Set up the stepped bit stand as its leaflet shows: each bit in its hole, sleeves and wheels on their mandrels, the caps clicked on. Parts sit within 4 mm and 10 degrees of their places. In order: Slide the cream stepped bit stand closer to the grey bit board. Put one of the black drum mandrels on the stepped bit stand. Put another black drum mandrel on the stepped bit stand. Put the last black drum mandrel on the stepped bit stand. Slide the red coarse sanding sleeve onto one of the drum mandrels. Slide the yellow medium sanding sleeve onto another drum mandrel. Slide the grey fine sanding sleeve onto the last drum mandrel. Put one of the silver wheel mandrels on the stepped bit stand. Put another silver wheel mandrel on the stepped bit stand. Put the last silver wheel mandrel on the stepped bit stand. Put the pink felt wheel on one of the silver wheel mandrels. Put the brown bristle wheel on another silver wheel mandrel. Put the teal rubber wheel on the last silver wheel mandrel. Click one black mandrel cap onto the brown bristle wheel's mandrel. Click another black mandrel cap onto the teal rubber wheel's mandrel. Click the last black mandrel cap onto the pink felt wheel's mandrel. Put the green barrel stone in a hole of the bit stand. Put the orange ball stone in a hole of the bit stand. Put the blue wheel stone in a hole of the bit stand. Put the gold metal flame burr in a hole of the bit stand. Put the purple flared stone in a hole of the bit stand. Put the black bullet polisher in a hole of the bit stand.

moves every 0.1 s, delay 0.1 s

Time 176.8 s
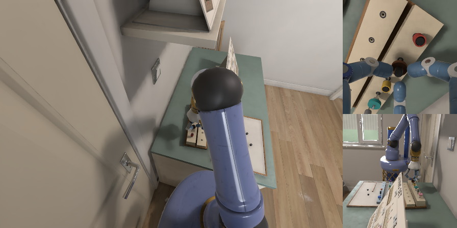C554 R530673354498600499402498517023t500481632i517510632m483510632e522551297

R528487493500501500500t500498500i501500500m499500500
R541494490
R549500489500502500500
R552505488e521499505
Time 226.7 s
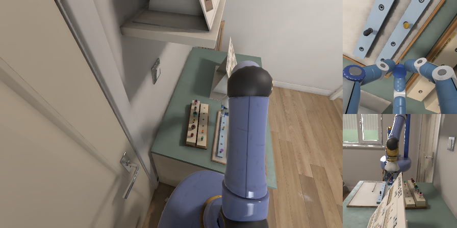C554 R570669370499600501402499521016t500484647i514508646m486508647e541558308

R450502484500497500500
R453505485500497500500e475492488
R462510488
R472514492500499500500
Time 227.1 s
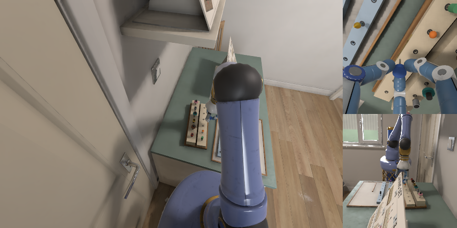C554 R550671364500600502402500518016t500484647i514507646m486508647e531554303

R486514496
R495512498
R499508500
R500504501
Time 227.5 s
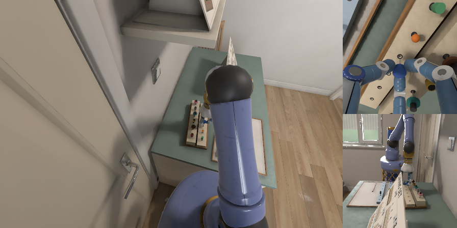C554 R546676363500600502402500517016t500484647i514507646m486508647e529556305

R500502500
hold
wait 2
R501501500
R501503501
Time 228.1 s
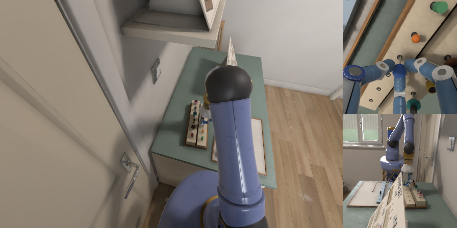C554 R546677363500600502401500517016t500484647i514507646m486508647e529556305

R500505501
R500505500
R500504500
R500503500
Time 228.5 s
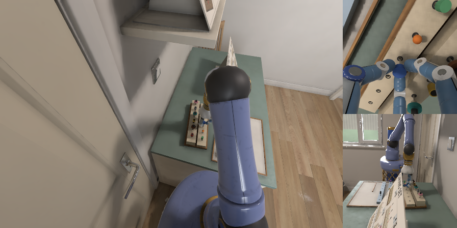C554 R546679363500600502401500517016t500484647i514507646m486508647e530557306

R500503500
R500504500
R501505500
R500505500
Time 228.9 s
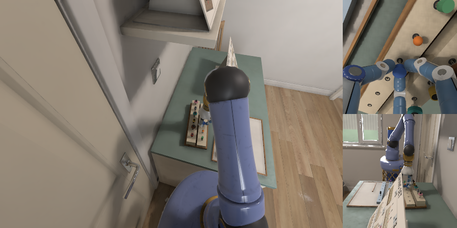C554 R546681363500600502401500517016t500484647i514507646m486508647e530558307

R500505499
R500505499
R500503500
hold
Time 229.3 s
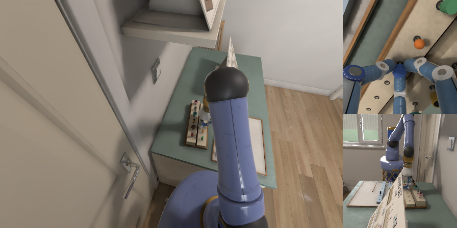C554 R546683363500600502402500517016t500484647i514507646m486508647e530559308

hold
Ri496498499m505497498
Rt500502499i499499499m502499499
Rt500499500i501500500m499500500
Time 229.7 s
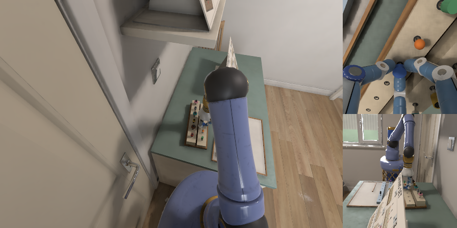C554 R546683363500600502401500517016t500484647i514508647m486508647e530559308

Rt500498500i501500500m499500500
Rt500498500i501501500m498501500
Rt500498500i502501500m498501500
Rt500496500i504503500m496503500
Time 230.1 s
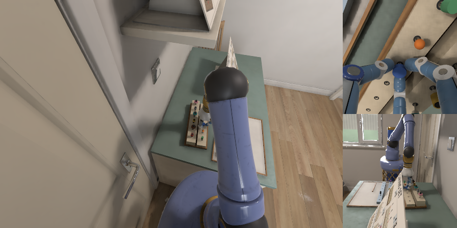C554 R546683363500600502401500517021t500481647i516508647m484509647e530559308

R500500500
hold
hold
R500499500
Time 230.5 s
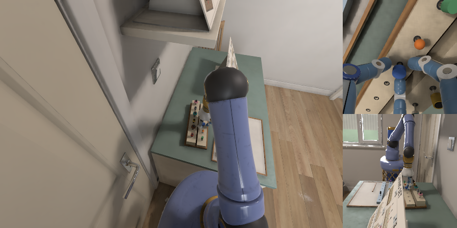C554 R546683363500600502401500517028t500478647i519511647m481511647e530559308

R501492500
R503484499t500502500i498499500m502499500
R511479497499499500500t500504499i495497498m505497498
R521479497t500502500i498499500m502499500
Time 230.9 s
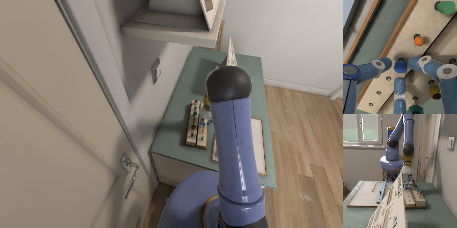C554 R548677363500600502401500517024t500480646i518510647m482510647e531556305

R533483496499499501500e515492495
R542488495499499501500
R545495494499499501500
R542501493499499501500
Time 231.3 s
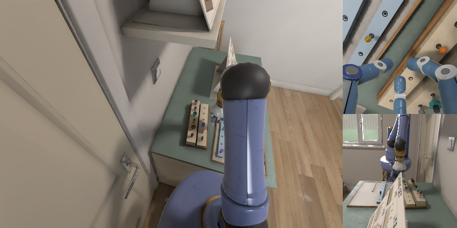C554 R565672361498600500401498515024t500480647i517510647m483510647e540554304

R534507494499499500500
R523512496499499500500
R512513499
R505510500
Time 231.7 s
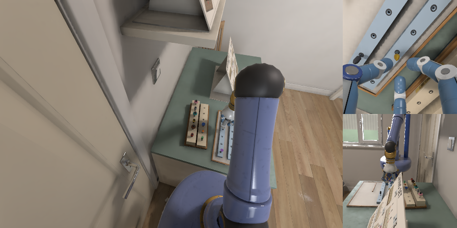C554 R576676359498600499401498514024t500480647i517510647m483510647e547557307

hold
R500501500
R500500500
hold
R500501500
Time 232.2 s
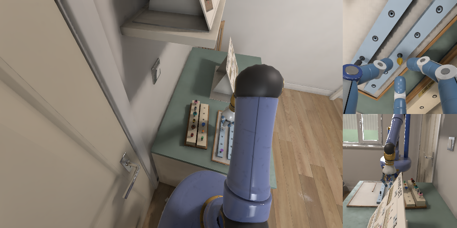C554 R576678359498600499401498514024t500480647i517510647m483510647e547557308

R500505500
R500510500
R500513500
R500512500
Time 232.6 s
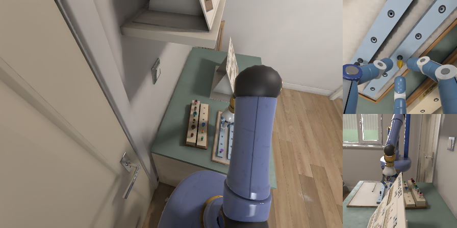C554 R576682359498600499401498514024t500480647i517510647m483510647e548560310

R500509500
R500506500e498504504
R500503499
R500501500
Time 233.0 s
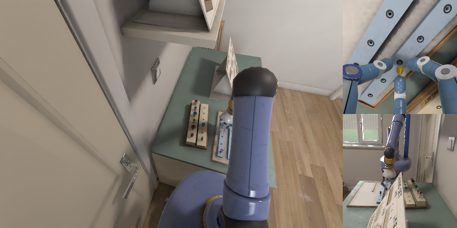C554 R576685359498600499401498514024t500480647i517510647m483510647e548561311

hold
Rt500503500i497499500m503498500
Rt500505500i495497500m505497500
Rt500505500i495497500
Rt500505500i495497500m505497500
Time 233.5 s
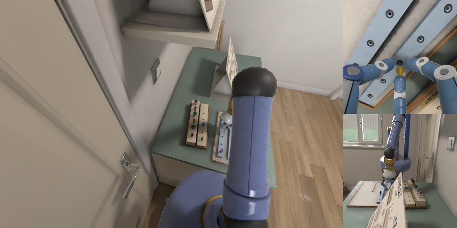C554 R576685359498600499401498514017t500484647i514508647m486508647e548562311

Rt500505500i495497500m505497500
Rt500505500i495497500m505497500
hold
Rt500503498i495497497m505497497
